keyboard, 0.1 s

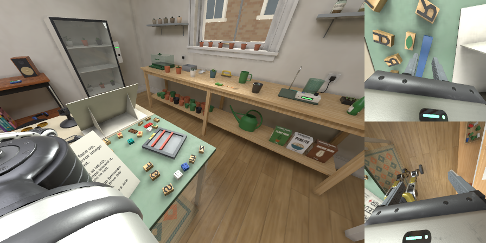R 439 136 -101, 0 100 0, 77 0 -64, 110. L -491 503 312, 0 100 0, 73 0 -68, 36. Base. Head 40 36. Camera 1377, 0 59 81, 100 0 0

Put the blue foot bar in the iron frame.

L> f2 w1
